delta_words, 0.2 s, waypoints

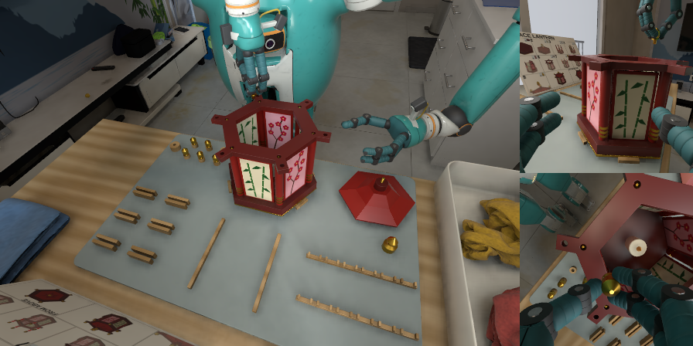R -38 302 527, 1 100 0, 44 0 -90, 5, tips 0 -11 145, 12 14 147, -12 8 146. L 194 405 456, -98 0 -19, -19 0 98, 89, tips 0 54 145, 12 -53 146, -12 -53 147. Base. Camera 1340, -5 74 67, 100 7 0

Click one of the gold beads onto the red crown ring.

R right 40 near 30 tipaway 0 close 5t500515493i500484493m500492496 L down 1 tipaway 0 open 1t500500500i500499500m500499500 B500500500
